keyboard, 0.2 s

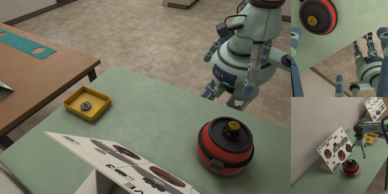R 227 269 363, 0 100 0, 14 0 99, 142, tips 0 -82 146, 71 41 147, -71 41 147. Camera 537, -3 71 70, 100 4 0

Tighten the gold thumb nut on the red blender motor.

> d1 r6 w19
